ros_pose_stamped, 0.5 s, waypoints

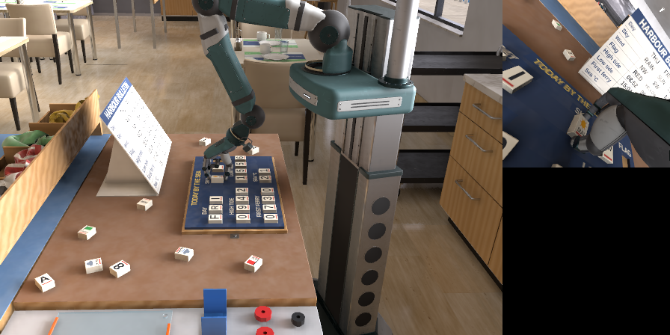R 357 -119 834, -2 -5 -100, 94 -34 0, 21, tips 15 21 124, 15 70 125, 7 44 67. Base. Camera 635 1239 1540, -25 -86 -44, -96 27 2
pose: {position: {x: 0.3568, y: -0.1190, z: 0.8337}, orientation: {x: 0.817, y: 0.576, z: -0.024, w: 0.016}}
gripper: {position: 0.0214}
thumb: {thumb_x: 0.0154, thumb_y: 0.0205, thumb_z: 0.1243}
index: {index_x: 0.0153, index_y: 0.0697, index_z: 0.1251}
middle: {middle_x: 0.0066, middle_y: 0.0440, middle_z: 0.0669}
base: {forward: 0.0000, left: 0.0000, turn_left: 0.000}

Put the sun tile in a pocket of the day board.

pose: {position: {x: 0.3556, y: -0.1198, z: 0.8333}, orientation: {x: 0.816, y: 0.577, z: -0.025, w: 0.013}}
gripper: {position: 0.0273}
thumb: {thumb_x: 0.0154, thumb_y: 0.0154, thumb_z: 0.1245}
index: {index_x: 0.0152, index_y: 0.0744, index_z: 0.1252}
middle: {middle_x: 0.0066, middle_y: 0.0441, middle_z: 0.0668}
base: {forward: 0.0003, left: 0.0000, turn_left: 0.000}
